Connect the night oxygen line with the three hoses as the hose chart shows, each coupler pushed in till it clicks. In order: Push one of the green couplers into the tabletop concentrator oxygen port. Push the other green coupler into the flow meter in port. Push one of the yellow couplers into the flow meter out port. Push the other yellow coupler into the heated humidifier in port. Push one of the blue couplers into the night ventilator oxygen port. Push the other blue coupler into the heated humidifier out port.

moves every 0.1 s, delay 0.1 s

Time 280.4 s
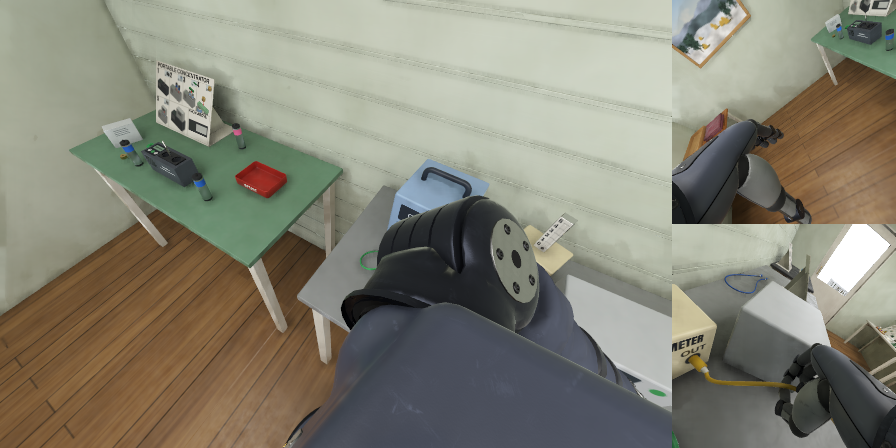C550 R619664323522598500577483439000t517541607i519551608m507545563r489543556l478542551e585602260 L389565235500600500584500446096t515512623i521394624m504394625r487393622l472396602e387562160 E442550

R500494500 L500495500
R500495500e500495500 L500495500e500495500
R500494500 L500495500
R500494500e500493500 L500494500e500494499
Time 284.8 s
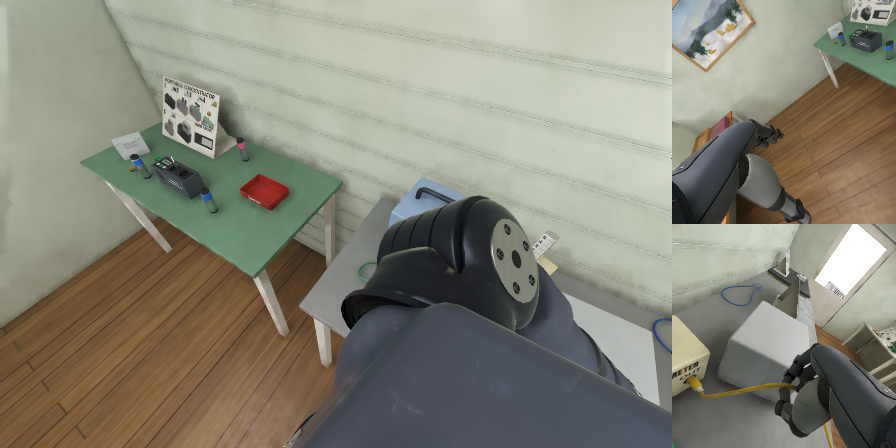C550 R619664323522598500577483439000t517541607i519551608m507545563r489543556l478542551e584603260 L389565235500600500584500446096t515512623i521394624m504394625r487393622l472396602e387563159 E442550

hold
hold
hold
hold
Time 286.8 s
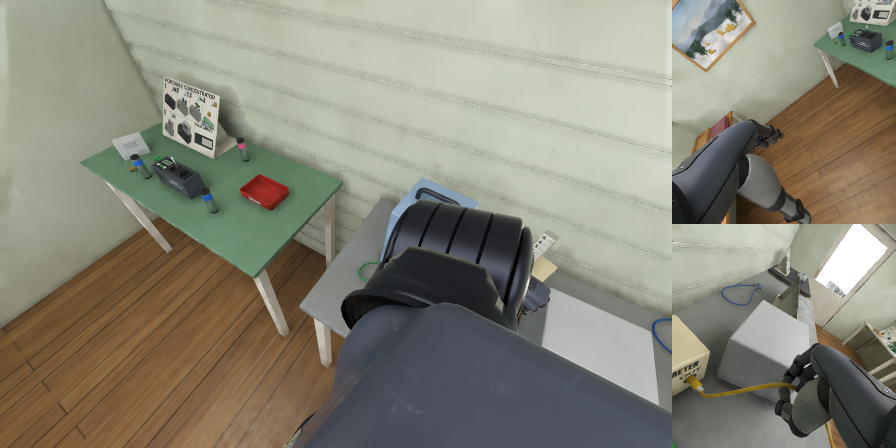C550 R619664323521598500577484439000t517541607i519551608m507545563r489543556l478542551e541630273 L389565235500600500584500446096t515512623i521394624m504394625r487393622l472396602e387563159 E442550

Re463503535
Re464499538
Re466496540
R500499500500500499500e469492542
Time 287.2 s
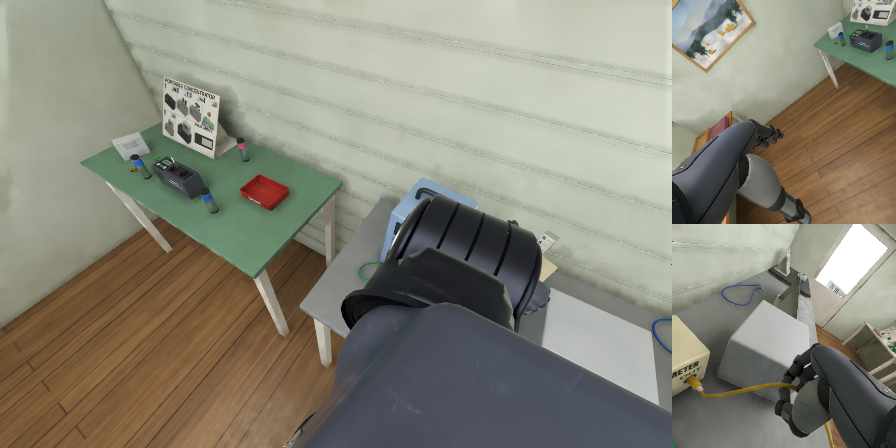C550 R619664323521598500577483439000t517541607i519551608m507545563r489543556l478542551e525632289 L389565235500600500584500446096t515512623i521394624m504394625r487393622l472396602e387563159 E442550

Re472488544
Re476483546
Re479480547
Re484476547
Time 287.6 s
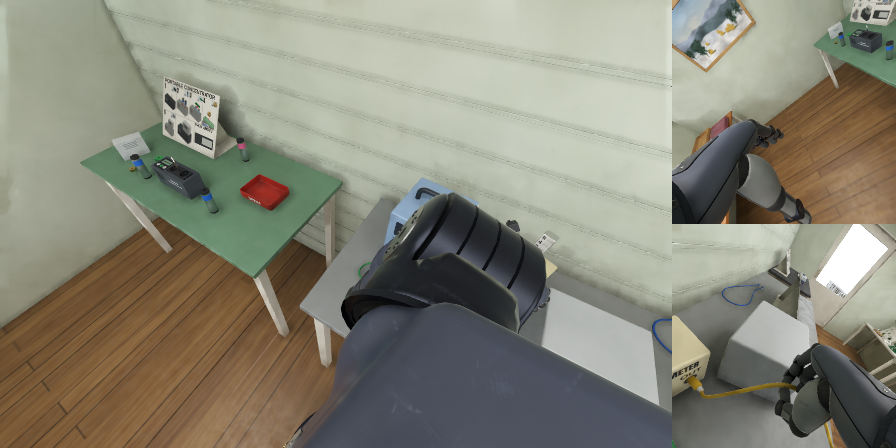C550 R619664323521598500577483439000t517541607i519551608m507545563r489543556l478542551e514627308 L389565235500600500584500446096t515512623i521394624m504394625r487393622l472396602e387563159 E442550

R499498499e489478537
R499496499499500498500
R500494499
R501493498500499498500
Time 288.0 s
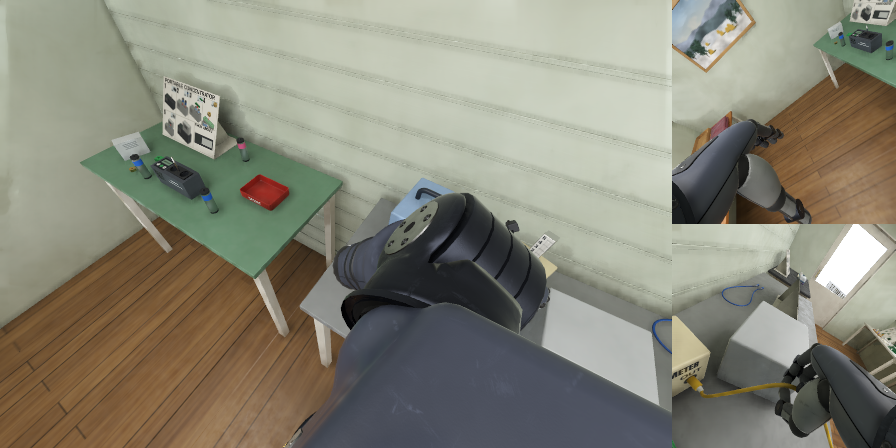C550 R619664322522598500577483439000t517541607i519551608m507545563r489543556l478542551e509619322 L389565235500600500584500446096t515512623i521394624m504394625r487393622l472396602e387563159 E442550

R500492498500499498500
R499492499
R499493499499499499500
R500493499
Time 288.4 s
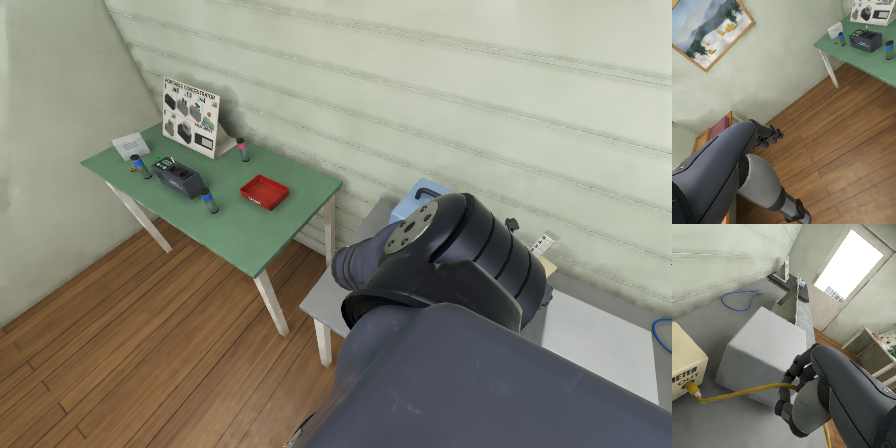C550 R619661322524597499577480440000t517541607i519551608m507545563r489543556l478542551e508619322 L389565235500600500584500446096t515512623i521394624m504394625r487393622l472396602e387563159 E442550

R500493498500499498500
R500493498
R499493498500499499500
R499493498499499499500
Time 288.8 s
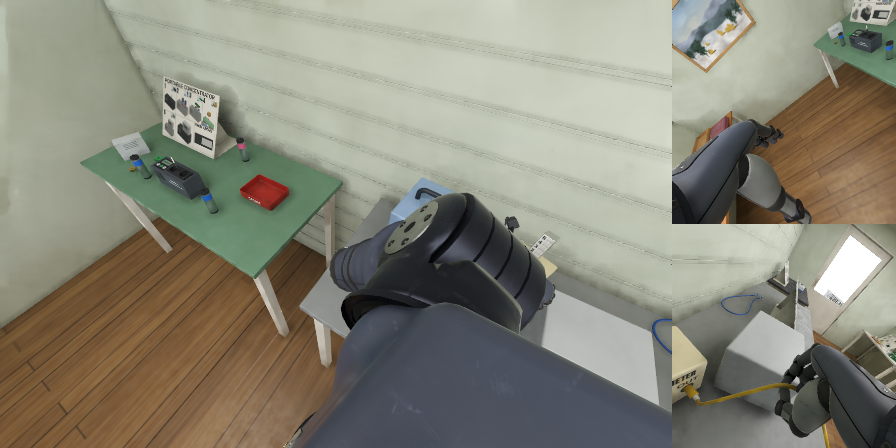C550 R619659322526596499578478441000t517541607i519551608m507545563r489543556l478542551e507619321 L389565235500600500584500446096t515512623i521394624m504394625r487393622l472396602e387563159 E442550

R499493498499499498500
R500493499
R500493499
R500493499500499499500
